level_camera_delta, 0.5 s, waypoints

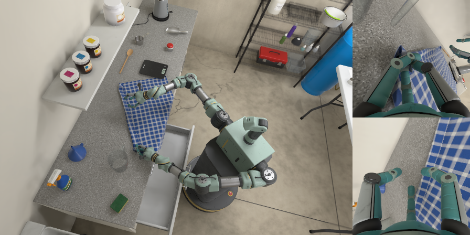R -205 1321 892, -81 59 7, 59 81 -4, 48, tips 0 -32 147, 28 16 146, -28 16 147. L -118 1407 575, -76 31 57, -14 -94 32, 15, tips 0 -9 140, 4 16 142, 20 -7 137. Camera 2348, 9 86 50, 99 -10 0

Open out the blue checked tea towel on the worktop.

R557522385501471484501t500500500i500500500m500500500 L500500500500500500530t500487488i465501473m510524480
